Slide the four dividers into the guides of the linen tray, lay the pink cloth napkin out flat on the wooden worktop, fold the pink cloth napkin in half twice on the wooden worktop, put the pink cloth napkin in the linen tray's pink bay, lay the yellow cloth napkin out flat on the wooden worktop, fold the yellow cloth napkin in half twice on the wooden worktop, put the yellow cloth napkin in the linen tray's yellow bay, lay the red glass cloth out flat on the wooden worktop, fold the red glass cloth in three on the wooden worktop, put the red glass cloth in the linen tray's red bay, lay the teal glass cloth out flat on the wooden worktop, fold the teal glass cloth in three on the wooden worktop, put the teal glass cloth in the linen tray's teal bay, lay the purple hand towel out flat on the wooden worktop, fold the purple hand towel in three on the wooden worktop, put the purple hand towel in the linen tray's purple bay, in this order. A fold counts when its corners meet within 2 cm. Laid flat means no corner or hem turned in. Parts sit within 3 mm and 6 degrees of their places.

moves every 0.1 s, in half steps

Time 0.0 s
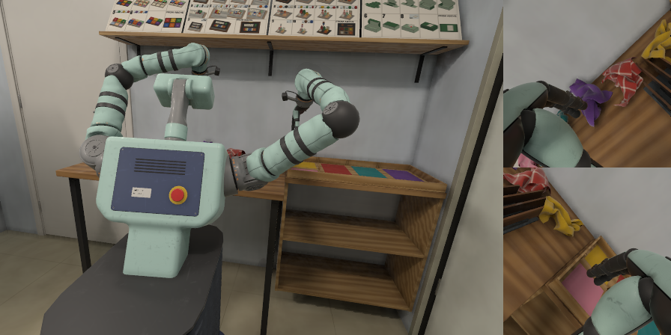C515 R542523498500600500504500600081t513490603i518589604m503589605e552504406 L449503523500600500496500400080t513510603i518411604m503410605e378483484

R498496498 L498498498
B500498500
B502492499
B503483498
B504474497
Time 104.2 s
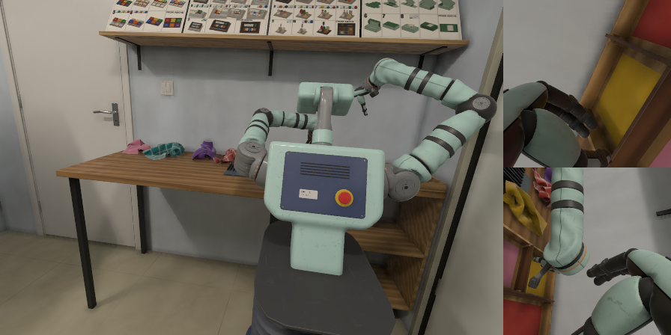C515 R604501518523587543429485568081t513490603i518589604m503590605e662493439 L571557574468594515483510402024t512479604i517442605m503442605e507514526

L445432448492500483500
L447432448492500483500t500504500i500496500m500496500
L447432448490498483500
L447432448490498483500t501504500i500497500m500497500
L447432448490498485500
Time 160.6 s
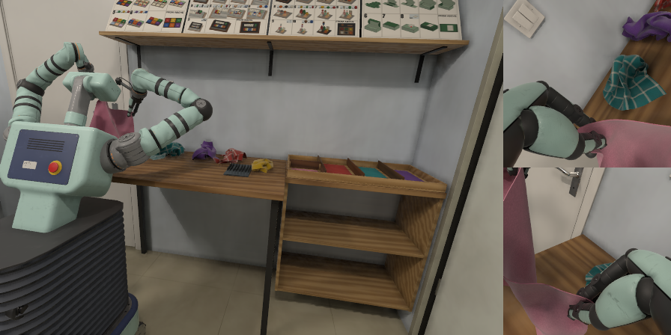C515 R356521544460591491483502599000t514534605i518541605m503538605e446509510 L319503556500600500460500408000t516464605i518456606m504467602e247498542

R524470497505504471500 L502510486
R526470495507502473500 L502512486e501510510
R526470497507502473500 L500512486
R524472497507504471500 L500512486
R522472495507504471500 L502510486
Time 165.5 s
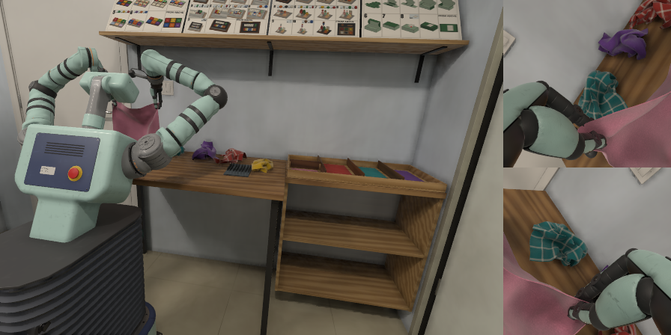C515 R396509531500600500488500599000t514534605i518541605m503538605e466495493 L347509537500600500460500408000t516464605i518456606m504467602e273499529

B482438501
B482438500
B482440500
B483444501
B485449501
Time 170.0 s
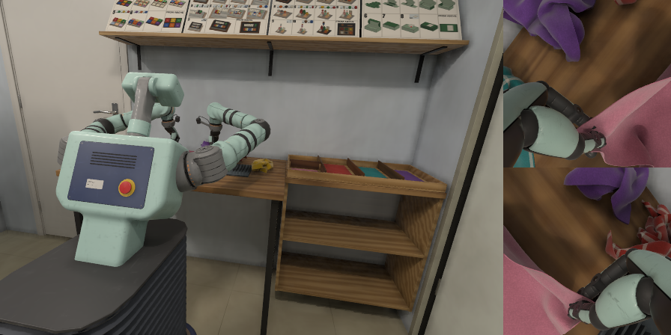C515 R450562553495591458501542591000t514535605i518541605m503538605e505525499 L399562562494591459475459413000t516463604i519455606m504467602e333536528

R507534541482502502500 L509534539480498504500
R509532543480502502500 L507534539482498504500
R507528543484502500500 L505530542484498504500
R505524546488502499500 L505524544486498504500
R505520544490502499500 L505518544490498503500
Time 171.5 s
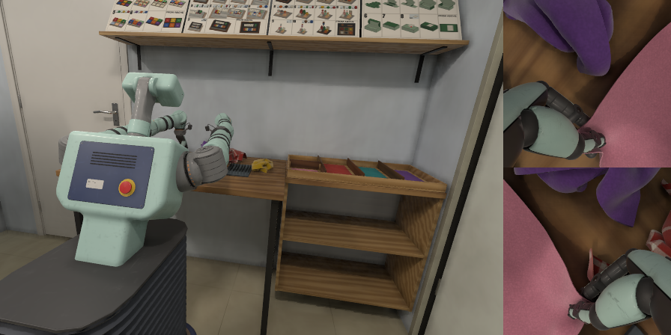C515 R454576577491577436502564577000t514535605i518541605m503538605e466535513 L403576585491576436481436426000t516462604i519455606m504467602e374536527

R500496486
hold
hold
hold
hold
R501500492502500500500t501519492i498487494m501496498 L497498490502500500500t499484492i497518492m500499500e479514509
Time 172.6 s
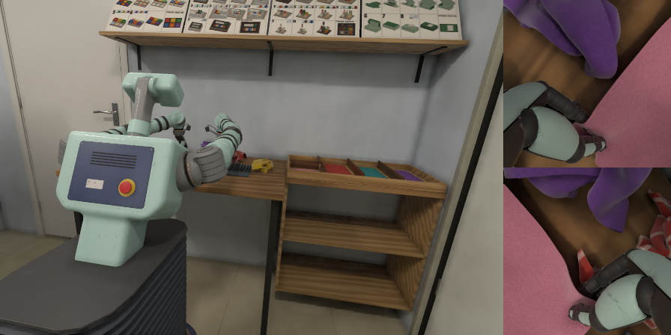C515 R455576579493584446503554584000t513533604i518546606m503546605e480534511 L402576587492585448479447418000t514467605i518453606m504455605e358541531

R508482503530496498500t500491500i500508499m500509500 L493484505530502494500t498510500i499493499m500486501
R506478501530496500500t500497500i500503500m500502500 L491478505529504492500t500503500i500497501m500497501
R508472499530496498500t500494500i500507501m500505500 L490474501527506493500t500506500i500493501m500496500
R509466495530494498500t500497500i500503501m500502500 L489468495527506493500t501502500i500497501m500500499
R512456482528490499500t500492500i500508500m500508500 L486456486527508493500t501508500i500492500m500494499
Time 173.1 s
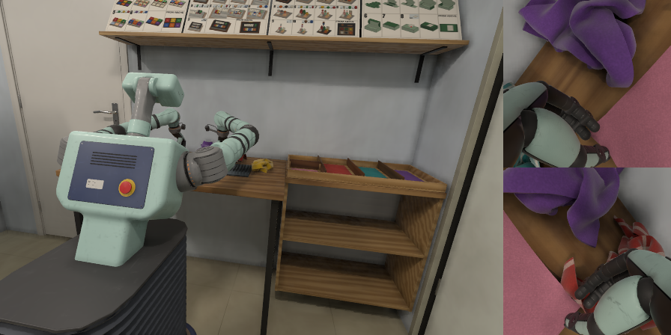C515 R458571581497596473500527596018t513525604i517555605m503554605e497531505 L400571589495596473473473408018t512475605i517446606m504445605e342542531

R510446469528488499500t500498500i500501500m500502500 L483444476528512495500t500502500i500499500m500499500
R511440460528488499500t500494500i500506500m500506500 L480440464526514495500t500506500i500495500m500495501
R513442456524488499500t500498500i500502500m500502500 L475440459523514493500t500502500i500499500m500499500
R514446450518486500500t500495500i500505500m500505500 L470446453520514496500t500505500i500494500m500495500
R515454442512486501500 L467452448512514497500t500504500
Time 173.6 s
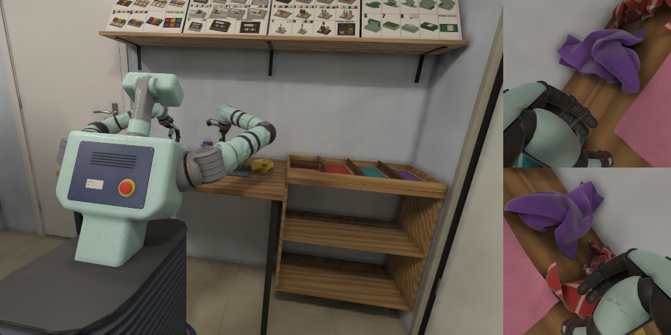C515 R461556571500600497489503599030t512519604i518561605m503561605e513526494 L394556580499600498460498408029t513481605i518440606m504440605e325540526

R516462432506484499500 L465460440504516498500
R517468423502482500500 L462468434500516500500
R518470419498482500500 L459470428498516500500
R520472419496484500500 L457472427498518500500
R521474421496484500500 L457474429498518500500
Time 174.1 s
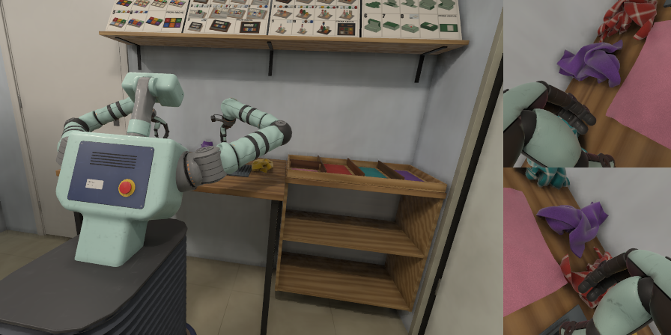C515 R465549553500600501475499597035t512516604i518563605m503563605e525523479 L385548564500600502448502414035t512484605i518437606m504437605e308536517

R519478425496484500500 L462476434496516500500
R516480436498486500500 L467480444496514500500
R514484448498490500500 L472484455496510500500
R508490469496494500500 L483490476
hold
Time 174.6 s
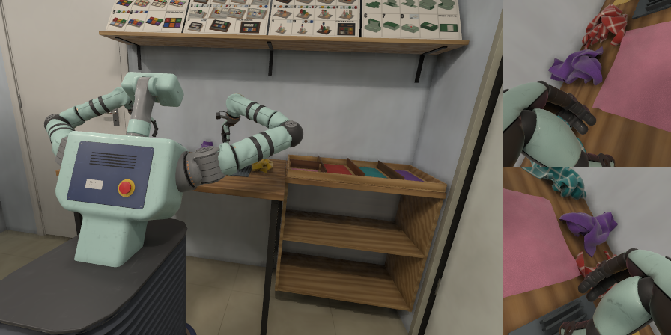C515 R470544535500600501463499593035t512516604i518563605m503563605e532522466 L376544549500600501438501421035t512484605i518437606m504437605e298533507

L500498498
hold
hold
hold
R500494500
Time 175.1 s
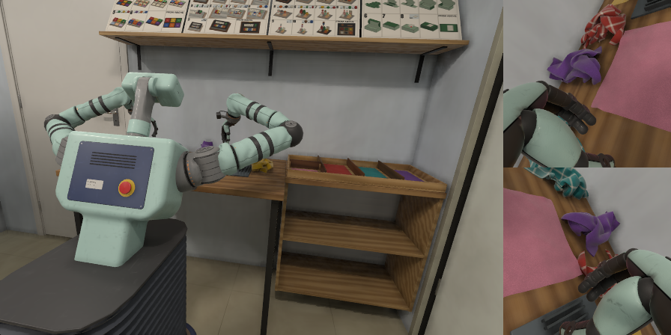C515 R470544535500600500463500593035t512516604i518563605m503563605e532522467 L376544549500600500438500421035t512484605i518437606m504437605e298532507

hold
R500496500
hold
L500496498
hold
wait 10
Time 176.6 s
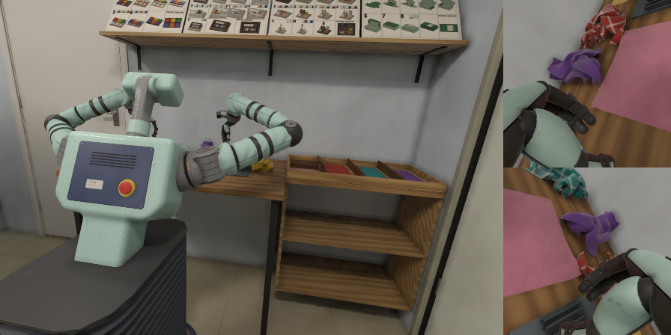C515 R470544536500600500463500593035t512516604i518563605m503563605e532522467 L376544549500600500438500421035t512484605i518437606m504437605e298532508

R500492496 L500490496
R499478494502500500500e496488502 L497476494502500500500e501480494
R499460494e496472498 L497462494e500458486
R499448492502500500500e493456495 L499448492e502442482
R499444492e491450495 L501444492502502500500e504438483
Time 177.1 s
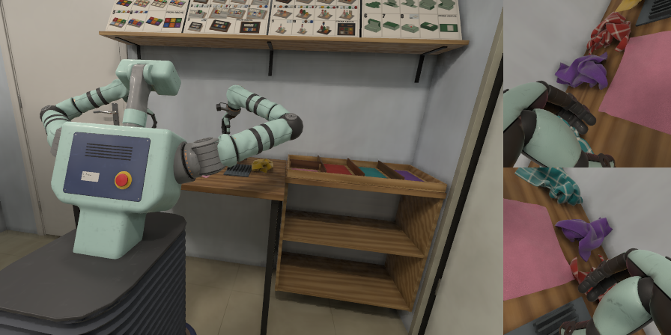C515 R470536535500600501463499593035t512516604i518563605m503563605e531516466 L375536548500600501438501421035t512484605i518437606m504437605e298523504

R502440498e490448497 L500440496e506438485
R500446500e490452497 L500446500e507444489
R500456500e490458497 L500456502e507454489
R500462500e492462497 L500460500e507458491
R500458500e492460497 L500458498e507456491
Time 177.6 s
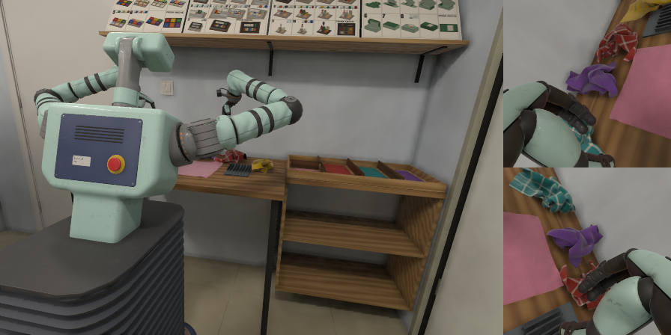C515 R470521535500600501463499593035t512516604i518563605m503563605e528503463 L376521548500600502438502422035t512484605i518437606m504437605e299508500

R500456498e490458497 L500458498e507454489
R500460498e492458497 L498460498e507454491
R500464500e490462499 L500462500500498500500e509456493
R500468502e490466499 L500468502498500500500e509460493
R500478502498500500500e492470499 L500476504e505464491
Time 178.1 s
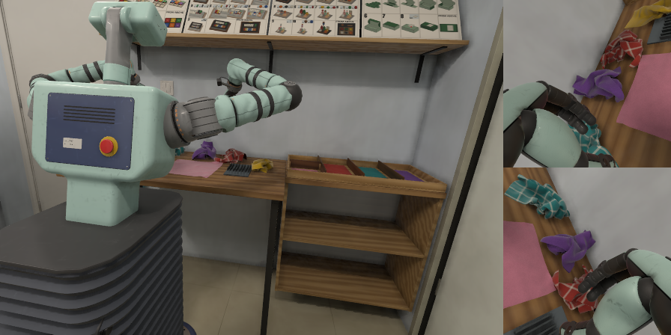C515 R470511536500600500463500593035t512516604i518563605m503563605e526491461 L375511549500600501438501422035t512484605i518437606m504437605e300495497

R500490502
R500498500 L500500500
hold
R500494500
hold
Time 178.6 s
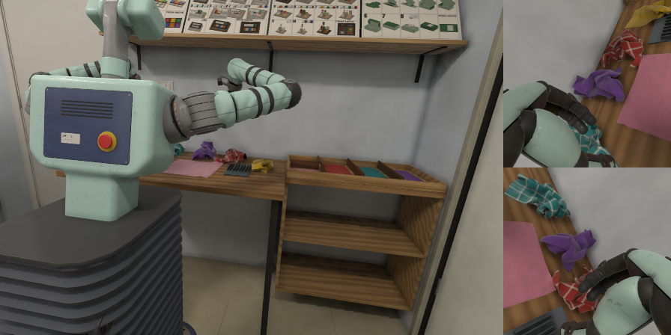C515 R470512536500600499463500593035t512516604i518563605m503563605e526489461 L376512550500600501438501422035t512484605i518437606m504437605e300493496

L499492494500500500500
B505500500
B518500500
L500500504 B532501501
B540502502
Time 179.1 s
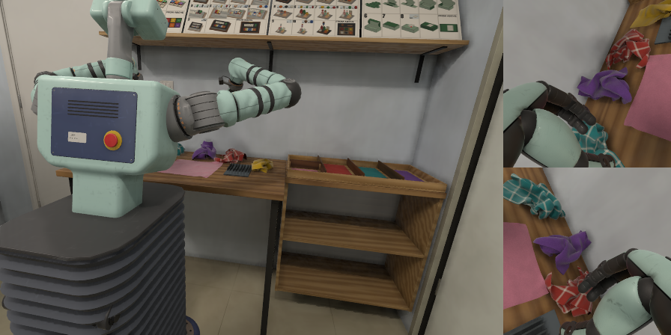C515 R471511545500600500463500593035t512516604i518563605m503563605e527489469 L377511558500600501438501422035t512484605i518437606m504437605e302493504

B542502501
B536501501
B523501501
B509500500
hold
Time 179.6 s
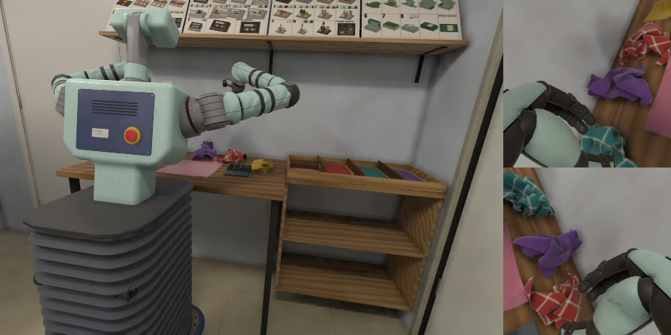C515 R472511559500600500462500593035t512516604i518563605m503563605e529489484 L378511572500600500438500422035t512484605i518437606m504437605e302492518

hold
hold
hold
hold
hold
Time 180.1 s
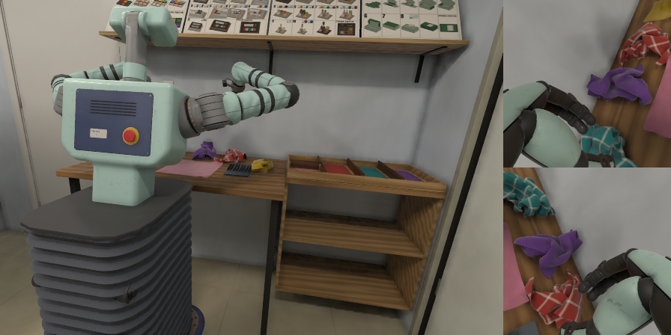C515 R472512560500600499462501593035t512516604i518563605m503563605e528489485 L378512573500600500438500422035t512484605i518437606m504437605e303493518

hold
hold
hold
R495510495502494498500 L505510493502506502500
R488522487504488498500 L508522485504512502500
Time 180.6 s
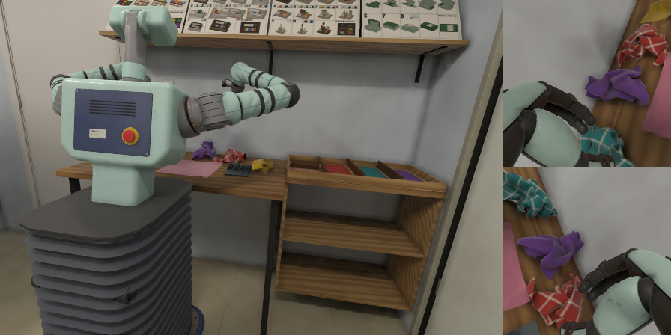C515 R471513558501600501459500591035t512516604i518563605m503563605e529490484 L379513571499600502436501424035t512484605i518437606m504437605e303493518

R483528480507482495500 L511528476508520503500
R481530474509478493500t500499500 L513530472510524503500
R481534472507476493500 L512534468510526503500
R479538472507476493500 L514538468511528505500
R477538473509476493500 L515538470511528505500
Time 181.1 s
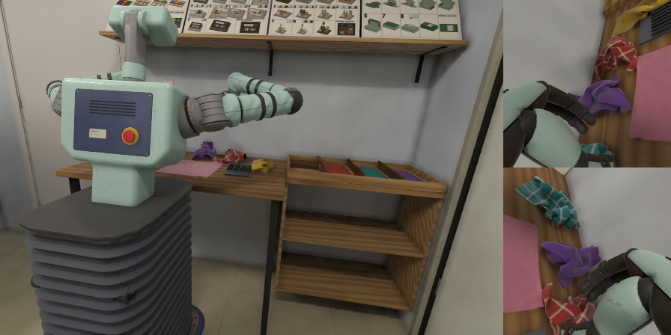C515 R466523552507599510441496581035t512515604i518563605m503563605e531495481 L382523564497599512419505441035t512484605i518437606m504437605e299499516

R479538472509476493500i500501500 L515536470510526503500t500501500m500499500
R479538472507474493500 L514536468508526503500
R479538472507474493500 L514538468509526505500
R479538472509476493500 L515540470511526505500
R479540472509476493500m500501500 L515540470510528503500
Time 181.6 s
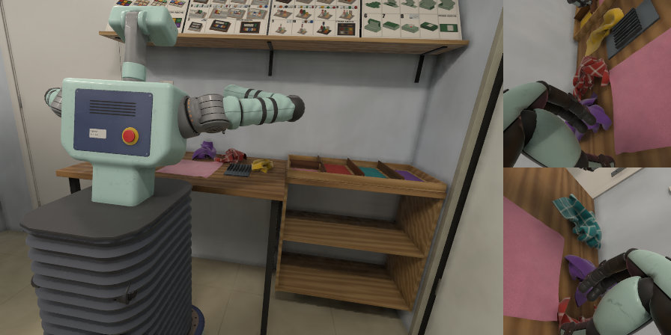C515 R460535545510597520423495564036t512515604i518564605m503563605e533501480 L386535556498597523407507464036t512485605i518437606m503436606e297506515

R478540470507476495500 L513538470510528503500
R478538470507476495500 L511536471511526505500
R478536470509474493500 L513538470511526505500
R481538472509474493500t500499500 L515540472510526503500i500499500
R481540472507476493500 L513542470510528503500
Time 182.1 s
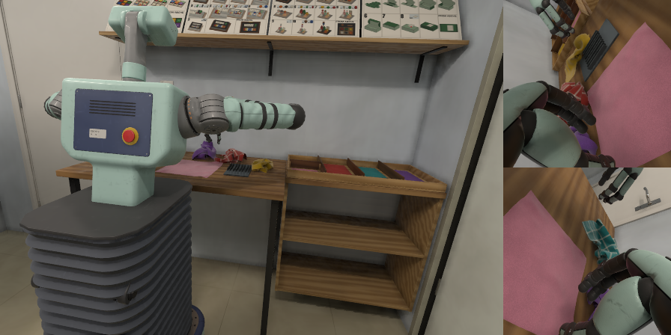C515 R454546538510595531410495543037t512515604i518564605m503564605e534508478 L390546549502594533401506490036t512485605i518436606m503436606e297514514

R479540472507476493500 L513540470511528505500
R479538474509476493500 L513538470511526505500
R479538472509476493500 L513538470511526505500t500501500
R479540472509476493500 L515540470510526503500
R477542475509480493500 L515542472510522503500
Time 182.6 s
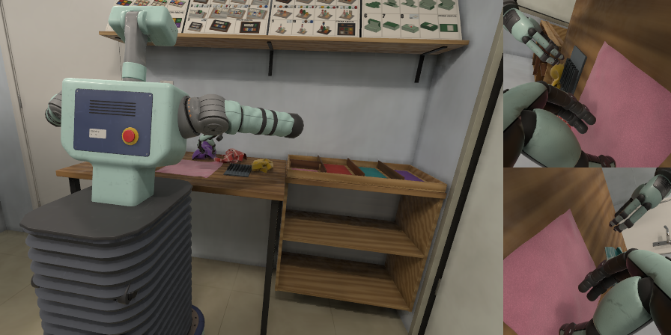C515 R449557532509591540403499524037t512515604i518564605m503564605e534516478 L393557542507591541401502513037t512486605i518436606m503436606e297523513

R473546477514488496500 L517546470512512499500
R471548477516496500500 L520546469515504494500
R469548480516500502500 L522546469515500492500
R469546480518502502500 L523546471515500492500
R476542481514502500500 L519542476513500494500
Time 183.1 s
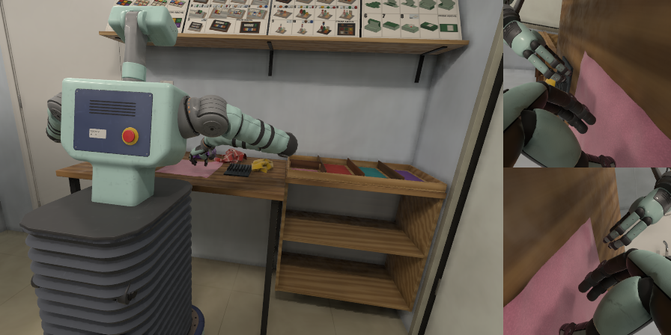C515 R440571527507584554402496519037t512514604i518564605m503564605e530534477 L400571534514584553402504519037t512486605i518436606m503436606e299539508

R480536484510500501500 L512538482510498497500
R489532491 L507534489
R496528497502500500500 L503528494502500500500
R498524498 L502522496
R500518498 L500516496
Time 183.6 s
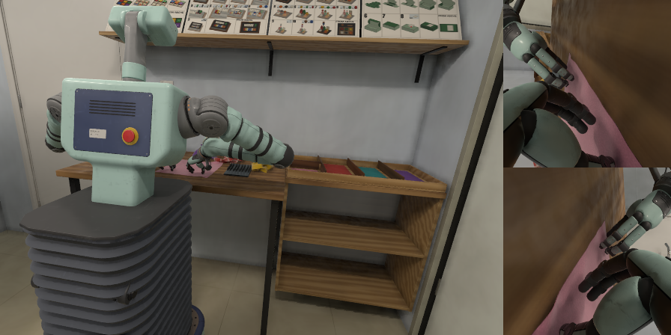C515 R438580525507582557402496519037t512514604i518564605m503564605e527544474 L401580532514582556402505519037t512486605i518436606m503436606e301548503

L500508496
R500500498 L500500498
hold
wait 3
R500498500
hold
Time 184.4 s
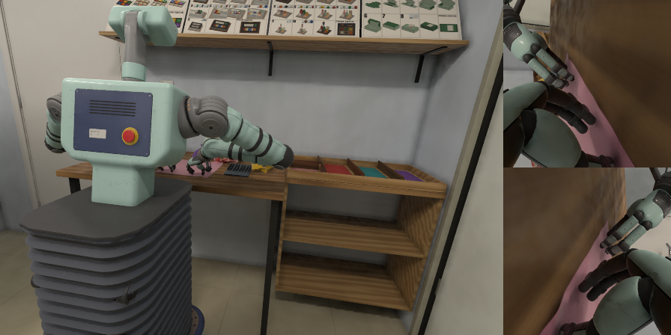C515 R438581526507582557402496519037t512514604i518564605m503564605e527545473 L401581532514582556402505519037t512486605i518436606m503436606e301549503

R498498500 L500498500
hold
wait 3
R500500498 L500498498
L500500498
R500502498i500501500 L500502498
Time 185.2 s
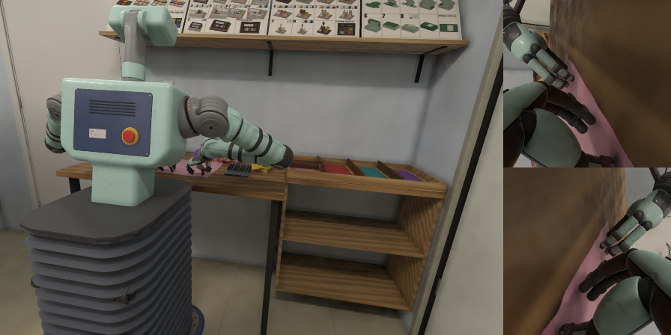C515 R438581526507582557402496519037t512514604i517564605m503564605e527545473 L401581532515582556402505519037t512486605i517436606m503436606e301549502

L500504498
Ri501501500
L500502500500500500500i501499500
Rt501499500 Lt501500500i502499500
Ri502501500
hold
R500502498t501503500i501499500m500499500 L500500498t501496500i501502500m500502500
R498502498t501509499i500495500m500497500 L502500498t501490498i500506499m500504499
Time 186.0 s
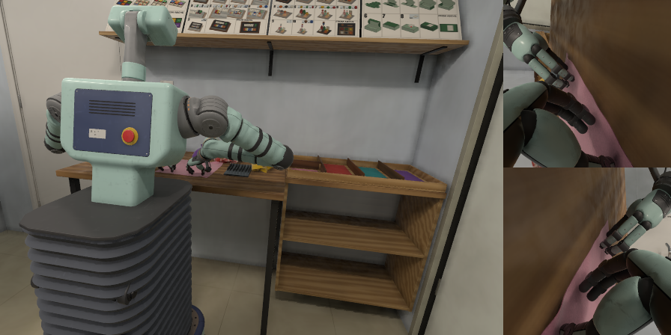C515 R438581526507582557402495519037t512514604i517564605m503564605e527545473 L401581532515582556402505519037t512486605i517436605m503436606e301549502

R496502498t501516497i500491499m500495499 L504502498t502484497i500510499m500506499
R496500500t502516496i500489498m500494498 L504502498t501484496i500511498m500506498
R496500500t501512497i501489498m500494499 L502500498t501489497i501510498m500505499
Rt501507498i501492498m500495499 L502500500t500493498i501509498m500505499
R496500498t500502500i500496500m500497500 L504500500t500495499i500506499m500504500
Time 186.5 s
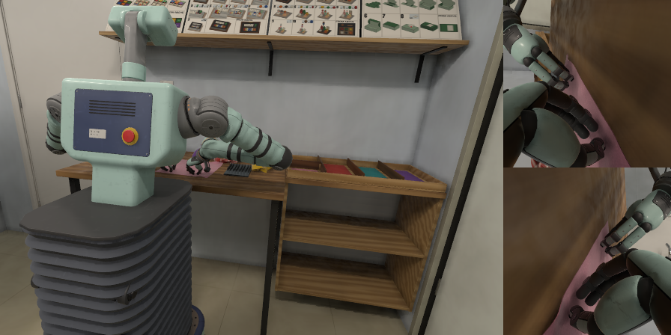C515 R437581526507582557402495519009t514533601i517553603m503556604e526546474 L403581532515582556402505519008t514467601i517447603m504445604e302550503

R500498498t500503500i500495500m500497500 L500498498500500500500i500505500m500503500
Rt500503500i500496500m500497500 Lt500497500i500505500m500503500
Rt500504499i500495499m500497500 Lt500497500m500503500
Rt500504499i500496499m500496500 Lt500496500i500504499m500504500
Ri500496499 Lt500496499i500504498m500504499
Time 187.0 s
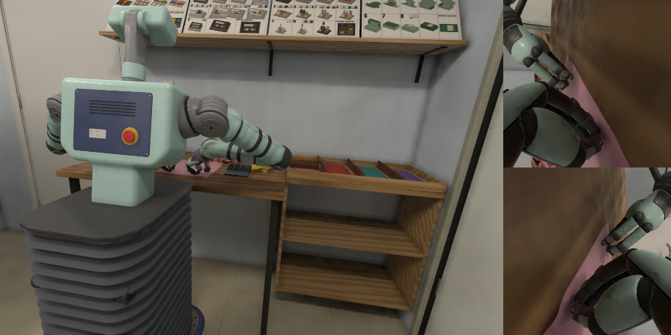C515 R437581526507582557402496519000t514537600i517547603m503551604e526546474 L403581532515582556402505519000t514463601i517452603m504450604e302550503

Rt499488504i501507502m500503501 Lt499512504i501494502m500497501
Rt499486504i501511503m500506502 Lt499516504i501490503m500493502
Rt499487503i501513503
Ri501512502 Li500490502
Ri501510502m500501500 Li500491501
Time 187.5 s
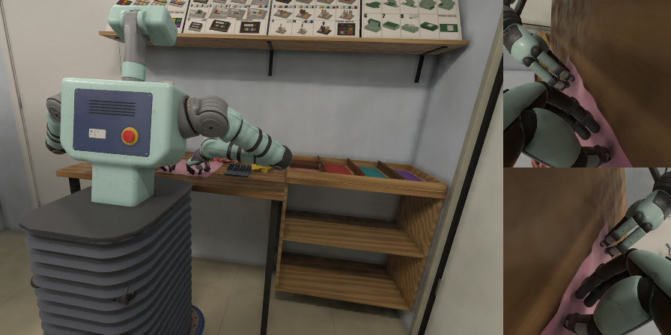C515 R437581526507582557402496519019t513524604i518555605m503556606e526546474 L402581532515582556402505519018t513477604i518448605m504445605e302550503

R500500500 Lt500501500i500491501m500499500
hold
R500498500t500499500i501507501m500501500 L500498500t500501500i501493501m500498500
R500494500498500500500 L498494498498500502500
R502488498496500500500t500495500i501509500m500505500 L496488498496500502500t500505500i501491501m500495500
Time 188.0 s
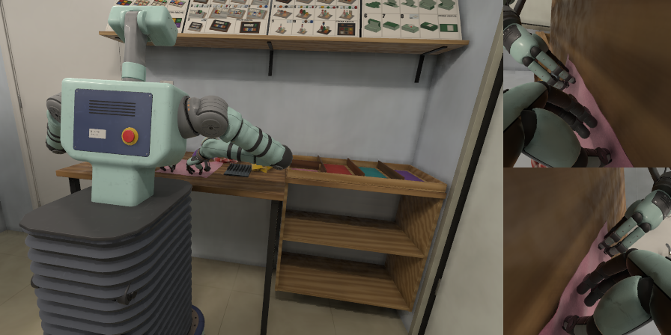C515 R437581526507582557402495519025t513522604i518563606m503557606e526545474 L402581532515582555402505519024t513478604i518439606m504443605e302549503

R504486498494500501500i500503499 L496484498494500503500t500505500i500496500
R506486497492500501500t500495500i499499499m500504500 L494486499492500503500t500505500i500500499m500496500
R506490497492500501500t500492500i499501499m500507499 L492492501492500503500t500508500i500498499m500493500
R506496497494500501500t500495501i499501500m500505500 L492496501t500505500i500499500m500496500
R508502499496500500500t500491500i500506500m500509500 L494500501496500500500t500508500i500494500m500492500
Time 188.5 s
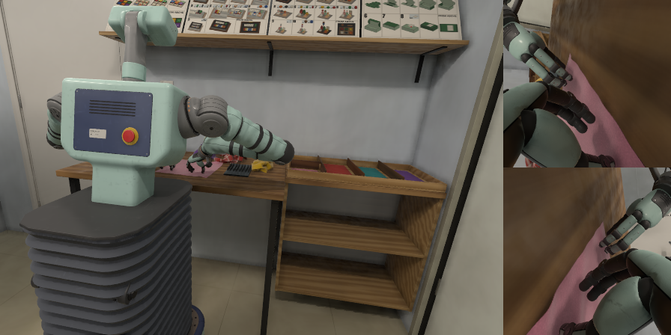C515 R438579526506586551402496519040t513513604i518566605m503565605e528541476 L400579532513585551402504519040t513487605i518434605m503435606e301545505

R506504497t500494500m500506500 L496504500496500500500t500506500
R502506498498498500500 L498506498
R500506498 L500506498
hold
hold
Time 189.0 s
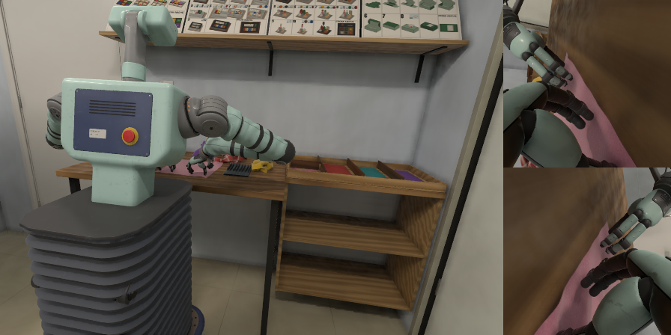C515 R439581525506587550402496518051t512508604i518571605m503571605e528540475 L400581533513586549402504519050t512492605i518429605m503429605e300545505

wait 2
R500500498 L500500498
R500502498 L500502498
R500502498 L500502498
R500502498 L500502498
R500504498 L500502498i500499500
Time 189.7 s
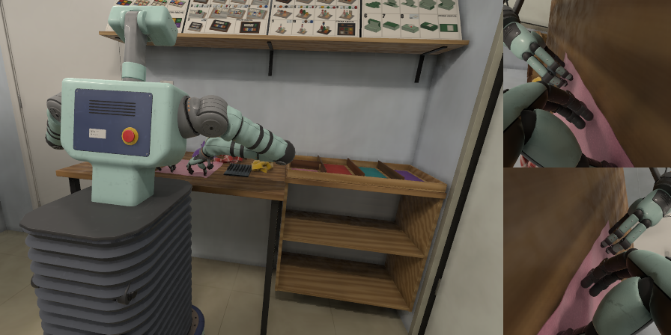C515 R439581525506586550402496518051t512508604i517571605m503571605e528541475 L400581532513586549402504519050t512492605i517430605m503429605e300545505

hold
L500502500
R500502500t502500500 L500504500
Ri501501500 Lt501500500
L500502500i501499501
Rt503500500i502501500 Lt502500500i502498501
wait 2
Rt502503500i501498500m500499500 Lt501497500i501501500m500501500
Rt501512500i500493500m500497500 Lt501489499i500506499m500504499
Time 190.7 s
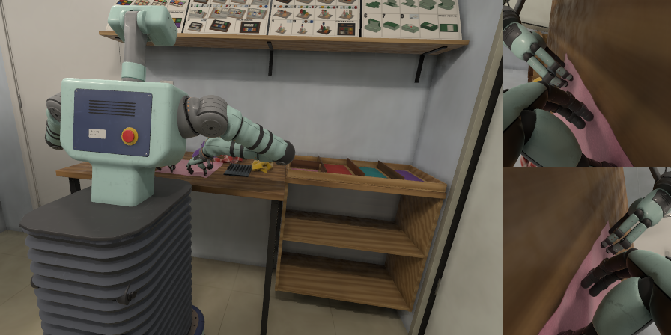C515 R439581525506586550402496518051t512507604i517570605m503571605e528541475 L400581532513586549402504519049t512492604i517430606m503430605e300545505

Rt502520498i500488499m500494499 L500502500t501481498i500511499m500507499
Rt502521497i500486499m500493499 Lt502480497i500514499m500507499
Rt502516497i500486498m500492499 Lt502485497i501513498m500507499
R502502500500502498500t500489502i501503501m500500501 Lt500494499i501510499m500506500
Ri501507501m500503501 Lt499501501i501505500
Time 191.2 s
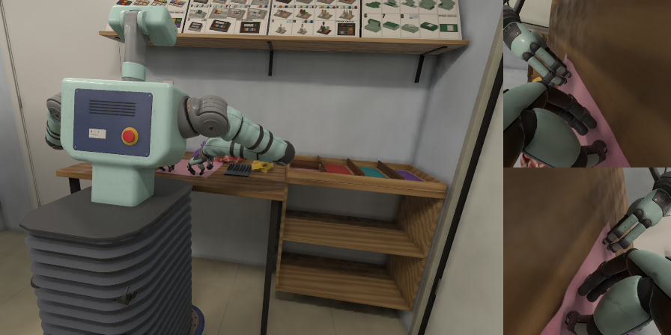C515 R439581525506586550402496519026t513523604i517560604m503564605e528541475 L400581532513586549402504519017t514470602i517442604m503440604e300545505

R500498498500500500500t499486502i501510501 L500498498500500500500m500503500
Rt500491500i502509501 Lt500501501i501503500m500503500
Rt501494500i501506500 Lt500499500i500504499m500503500
Lt500498500m500503500
Rt501499500 Lt500498500i500504500
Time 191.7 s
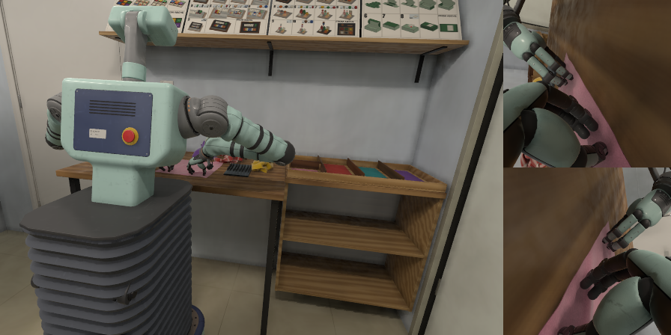C515 R439581525505586550402496518043t512511604i518569605m503566605e528541475 L400581532513586549402504519014t513472603i517445604m504444604e300545505

Rt501497500i501504500m500502500 L500498500
R500494500498500500500 L500492500498500502500t500504501i500498501m500498501
R500488500494500499500t501496500i501504500m500503500 L500488500494500503500t500506501i500497500
R498482500488498497500t500498500i500499500 L500480502491500505500t499514502i500489501m500491501
R498480498484498498500i499499500m500503500 L500476502487500506500t499507501i501496500m500498500
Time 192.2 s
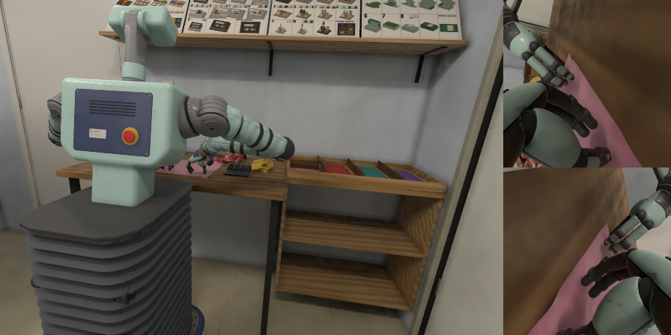C515 R439579525506590544402498518050t513508604i519572605m503569605e528538478 L400578533511589544402503518027t513479604i517440605m503439605e301542508

R500484500480500500500 L502482500481500506500t500509501i501493501m500494500
R500490502476500503500t500498500i499501500m500503500 L502490500477502507500t500502500i500499500m500499500
R498494502474500503500 L502496502475502507500t500507500i500494500m500494500
R496496502474500503500t500498500i500502500m500502500 L504496502475500507500t500501500i500499500m500499500
R496496502474500503500t500498500m500502500 L504496502472500505500t500506500i500495500m500495500
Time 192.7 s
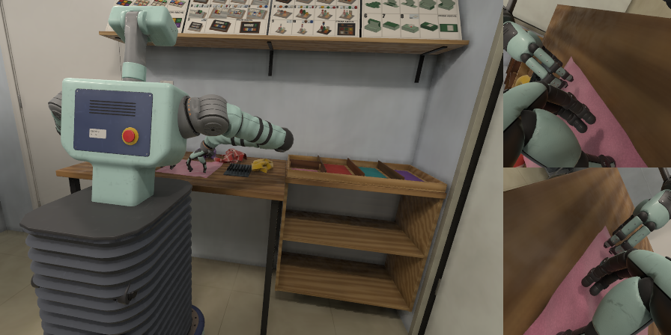C515 R438578526504597522402500518054t513506604i518573605m503573605e527531484 L401577533505597523402500519038t513486605i518435606m503435605e305535515

R496496502474500505500t500498500 L504498502472500505500t500502500i500499500m500499500
R496502502474500505500i500501500 L502502500476500505500t500507500i500493500m500493500
R498508502476500503500 L502506500478500505500t500508500i500492500m500492500
R500510500482500502500 L502508500482500504500
R500508500488500503500 L500508500488500501500
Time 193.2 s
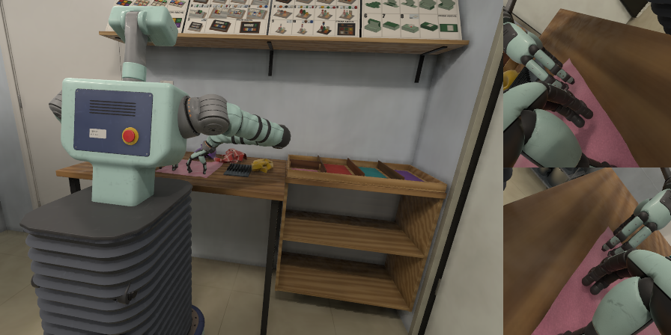C515 R438579526501600503402500518057t513505604i518574605m503574605e525528488 L401579533501600503402500519055t512494605i518427606m503427605e309533519

L500504498494500501500
R500500498
L500498498
hold
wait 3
R502498498
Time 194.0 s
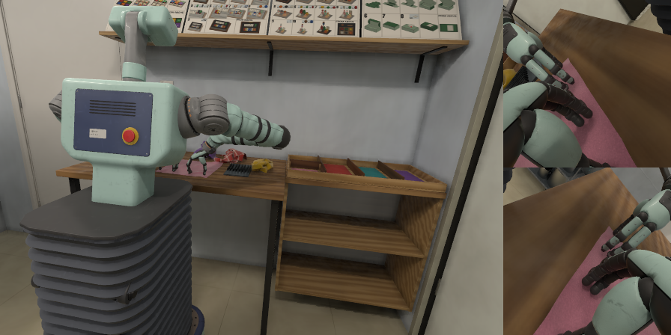C515 R438580526500600500402500518057t513505604i518574605m503574605e525529488 L401580533500600501402500519057t512496605i518426606m503426605e309534519

hold
R500498496
hold
hold
hold
R500500500
